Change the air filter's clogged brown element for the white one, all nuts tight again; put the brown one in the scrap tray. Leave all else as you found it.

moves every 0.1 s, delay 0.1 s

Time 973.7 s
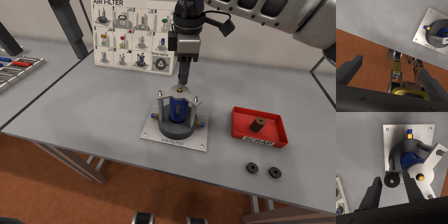C551 R511565337500600501499501400037e573521300 L449531307500600500600500491110e395478259 E505550

R500500500500500500496
hold
R500500500500500500496
hold
R500500500500500500496
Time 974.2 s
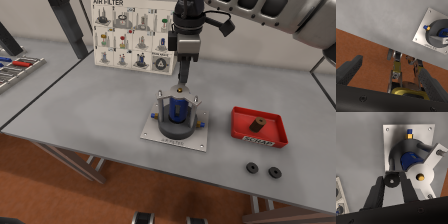C551 R511565337500600501499501400030e573521300 L449531307500600500600500491110e395478259 E505550

hold
R500500500500500500496
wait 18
R500500500500505500500
R500500500500520500500
R500500500500533500500
R500500500500539500500
R500500500500540500496
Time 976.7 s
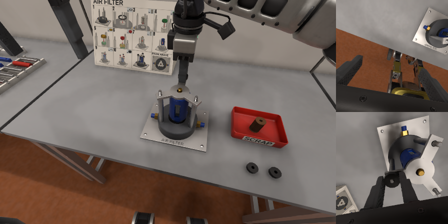C551 R511565337500600501472501404028e573521300 L449531307500600500600500491110e395478259 E505550

R500500500500541500500
R500500500500538500496
R500500500500528500500
R500500500501518500500
R500500500501514500506
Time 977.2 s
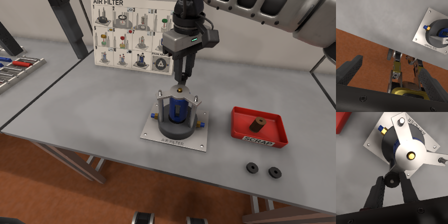C551 R511565337500600500419500441029e572520300 L449531307500600500600500491110e395478259 E505550

R500500500500513500506
R500500500500513500506
R499500500500514500500
R500500500500515500500
R500500500500515500500
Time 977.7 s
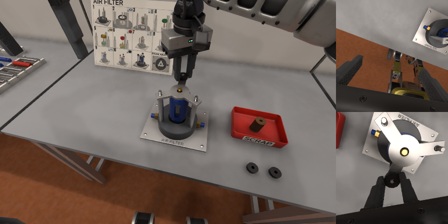C551 R511565337500600501407501463029e572520300 L449531307500600500600500491110e395478259 E505550

R500500500500514500500
R500500500500514500500
R500500500500514500506
R500500500500514500500
R500500500500514500500
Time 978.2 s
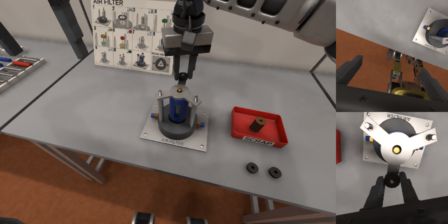C551 R511565337501600500401501487030e572520300 L449531307500600500600500491110e395478259 E505550

R500500500500514500500
R500500500500514500500
R500500500500514500500
R500500501500513500500
R500500501500516500500
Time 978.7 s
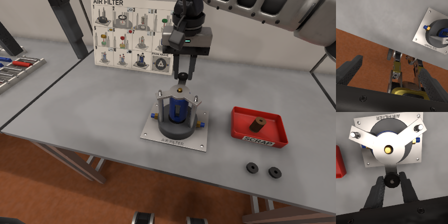C551 R511565337501600500401500513029e572520300 L449531307500600500600500491110e395478259 E505550

R500500500500526500506
R500500500500536500506
R499500500500540500500
R500500500500541500506
R500500500500541500500
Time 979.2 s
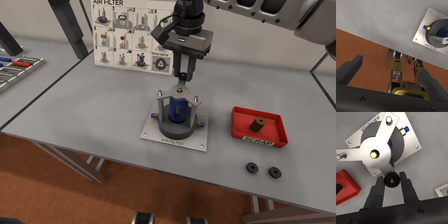C551 R511565337501600500416500554030e572519300 L449531307500600500600500491110e395478259 E505550

R500500500500538500500
R500501500500528500506
R500501500500518500506
R500500500500515500500
R500500500500514500500
